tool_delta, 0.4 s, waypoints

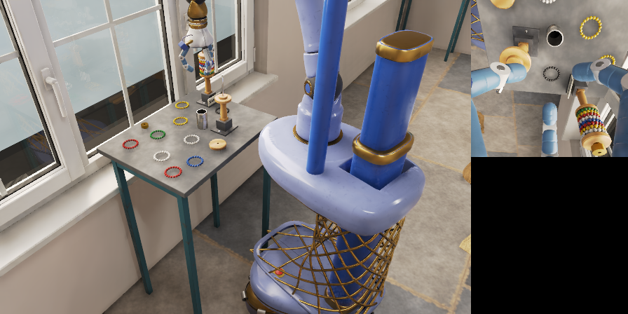R -127 576 1271, 0 100 0, -50 0 87, 54, tips 0 -36 139, 30 18 139, -30 18 139. Base. Camera 1609, -1 60 80, 100 2 0

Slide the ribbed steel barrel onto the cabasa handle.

R510509534500501513497t500502498i498499498m502499498 B500500500
